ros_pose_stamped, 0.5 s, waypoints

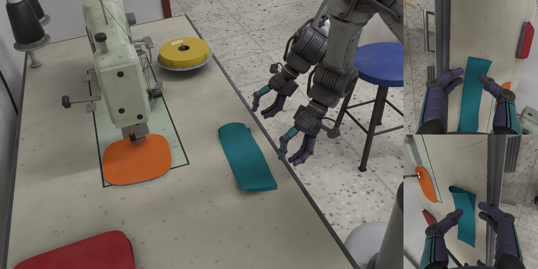R 388 103 48, 45 45 -77, -54 -54 -64, 20, tips 0 -16 96, 8 15 97, -8 15 97. L 281 224 50, 27 61 -75, 54 55 64, 20, tips 0 16 96, 8 -15 96, -8 -15 97. Camera 109 777 594, 42 -64 -64, -87 -48 -10
right_pose: {position: {x: 0.3881, y: 0.1027, z: 0.0484}, orientation: {x: -0.869, y: 0.361, z: -0.131, w: 0.313}}
right_gripper: {position: 0.0201}
right_thumb: {thumb_x: 0.0000, thumb_y: -0.0161, thumb_z: 0.0957}
right_index: {index_x: 0.0076, index_y: 0.0152, index_z: 0.0969}
right_middle: {middle_x: -0.0076, middle_y: 0.0154, middle_z: 0.0968}
left_pose: {position: {x: 0.2810, y: 0.2239, z: 0.0498}, orientation: {x: 0.315, y: 0.879, z: 0.356, w: 0.027}}
left_gripper: {position: 0.0201}
left_thumb: {thumb_x: 0.0000, thumb_y: 0.0161, thumb_z: 0.0963}
left_index: {index_x: 0.0076, index_y: -0.0153, index_z: 0.0964}
left_middle: {middle_x: -0.0076, middle_y: -0.0153, middle_z: 0.0967}

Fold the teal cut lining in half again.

right_pose: {position: {x: 0.4047, y: 0.0315, z: 0.0838}, orientation: {x: -0.842, y: 0.466, z: -0.127, w: 0.240}}
right_gripper: {position: 0.0398}
right_thumb: {thumb_x: 0.0000, thumb_y: -0.0257, thumb_z: 0.0957}
right_index: {index_x: 0.0076, index_y: 0.0256, index_z: 0.0970}
right_middle: {middle_x: -0.0076, middle_y: 0.0251, middle_z: 0.0969}
left_pose: {position: {x: 0.3194, y: 0.2231, z: 0.0575}, orientation: {x: 0.081, y: 0.970, z: 0.218, w: 0.066}}
left_gripper: {position: 0.0558}
left_thumb: {thumb_x: 0.0000, thumb_y: 0.0354, thumb_z: 0.0964}
left_index: {index_x: 0.0076, index_y: -0.0343, index_z: 0.0965}
left_middle: {middle_x: -0.0076, middle_y: -0.0343, middle_z: 0.0969}
